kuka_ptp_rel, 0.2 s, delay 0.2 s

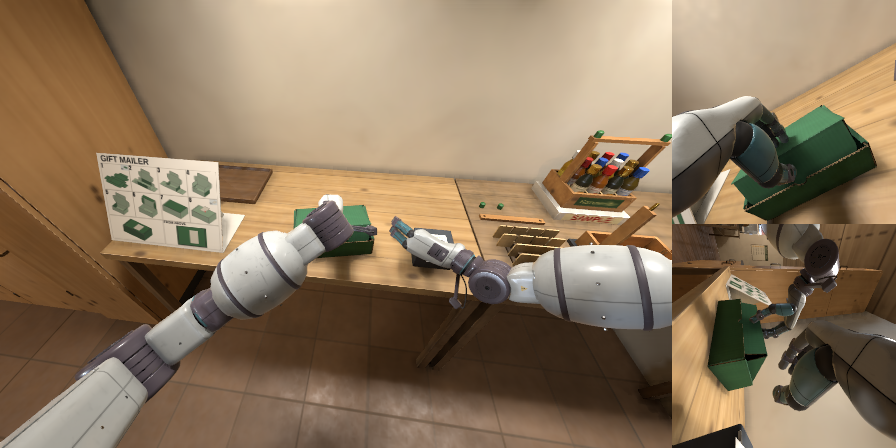R joints 98 72 -119 116 -90 -39 109, 668 -257 926, 92 12 -38, 11 84 53, 31, tips 22 32 153, 30 83 154, 5 84 154. L joints 61 20 -57 109 -1 -84 59, 729 -55 906, 29 -1 -96, -96 2 -29, 43, tips 21 -27 153, 30 -89 155, 6 -92 154. Torso joints 488. Base. Head -6 45. Camera 191 -9 1455, 70 -7 -71, -10 -99 0

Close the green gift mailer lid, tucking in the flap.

R: GRIP(31.2)
L: PTP_REL {A1 0.55, A2 -0.75, A3 1.11, A4 -1.14, A5 3.55, A6 -1.94, A7 -1.34}
L: GRIP(42.5)
L: SET_index({index_x 0.0, index_y 1.1, index_z 0.0})
L: SET_middle({middle_x 0.3, middle_y 1.4, middle_z 0.3})
